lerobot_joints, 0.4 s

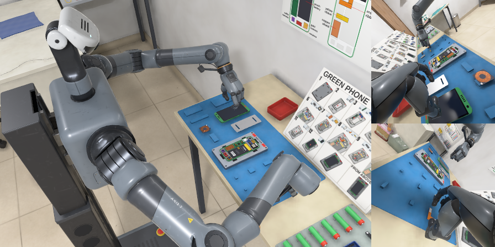R joints 26 66 -35 98 99 -53 -68, 570 -276 16, 24 1 -97, 15 99 5, 18, tips 17 22 108, 26 70 109, 6 44 75, -13 40 67. L joints 44 48 -38 96 89 -73 -43, 583 124 86, 0 0 -100, -11 99 0, 22, tips 17 -19 108, 26 -73 110, 6 -44 75, -13 -40 67. Torso joints 681. Base. Camera 71 -788 981, 23 69 -69, 91 -41 -11
{"right_j1.pos": 26.1, "right_j2.pos": 66.5, "right_j3.pos": -34.7, "right_j4.pos": 98.4, "right_j5.pos": 98.8, "right_j6.pos": -53.5, "right_j7.pos": -68.2, "right_grip.pos": 19, "right_thumb_x.pos": 17.0, "right_thumb_y.pos": 22.3, "right_thumb_z.pos": 107.9, "right_index_x.pos": 26.1, "right_index_y.pos": 70.3, "right_index_z.pos": 109.3, "right_middle_x.pos": 5.6, "right_middle_y.pos": 43.8, "right_middle_z.pos": 74.9, "right_ring_x.pos": -13.1, "right_ring_y.pos": 40.4, "right_ring_z.pos": 66.6, "left_j1.pos": 43.9, "left_j2.pos": 48.5, "left_j3.pos": -38.5, "left_j4.pos": 95.7, "left_j5.pos": 89.2, "left_j6.pos": -72.5, "left_j7.pos": -42.7, "left_grip.pos": 23, "left_thumb_x.pos": 17.0, "left_thumb_y.pos": -19.5, "left_thumb_z.pos": 107.8, "left_index_x.pos": 26.3, "left_index_y.pos": -72.9, "left_index_z.pos": 109.5, "left_middle_x.pos": 5.6, "left_middle_y.pos": -43.6, "left_middle_z.pos": 74.7, "left_ring_x.pos": -13.1, "left_ring_y.pos": -40.5, "left_ring_z.pos": 66.9, "t1.pos": 681.1, "forward.pos": 0.0, "left.pos": 0.0, "turn_left.pos": 0.0}

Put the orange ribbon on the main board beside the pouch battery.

{"right_j1.pos": 25.6, "right_j2.pos": 66.0, "right_j3.pos": -35.1, "right_j4.pos": 98.0, "right_j5.pos": 98.1, "right_j6.pos": -52.6, "right_j7.pos": -68.2, "right_grip.pos": 19, "right_thumb_x.pos": 17.0, "right_thumb_y.pos": 22.3, "right_thumb_z.pos": 107.9, "right_index_x.pos": 26.2, "right_index_y.pos": 70.4, "right_index_z.pos": 109.3, "right_middle_x.pos": 5.6, "right_middle_y.pos": 43.8, "right_middle_z.pos": 74.2, "right_ring_x.pos": -13.2, "right_ring_y.pos": 40.4, "right_ring_z.pos": 66.7, "left_j1.pos": 43.9, "left_j2.pos": 48.5, "left_j3.pos": -38.5, "left_j4.pos": 95.7, "left_j5.pos": 89.2, "left_j6.pos": -72.5, "left_j7.pos": -42.7, "left_grip.pos": 23, "left_thumb_x.pos": 16.9, "left_thumb_y.pos": -18.8, "left_thumb_z.pos": 107.9, "left_index_x.pos": 26.1, "left_index_y.pos": -72.5, "left_index_z.pos": 109.5, "left_middle_x.pos": 5.6, "left_middle_y.pos": -43.5, "left_middle_z.pos": 74.3, "left_ring_x.pos": -13.1, "left_ring_y.pos": -40.4, "left_ring_z.pos": 67.0, "t1.pos": 681.1, "forward.pos": 0.0, "left.pos": 0.0, "turn_left.pos": 0.0}
